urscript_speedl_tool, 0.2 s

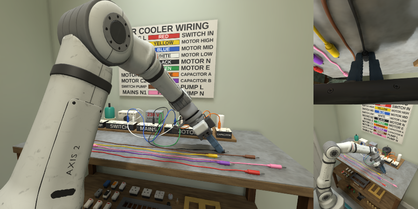R 225 232 538, 63 76 -15, 23 0 97, 10. Camera 248, 0 14 99, 100 0 0

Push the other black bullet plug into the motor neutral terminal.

speedl(in_tool([-0.094, 0.002, -0.104, -0.07, 0.02, 0.06]), a=5)
rq_move(255)
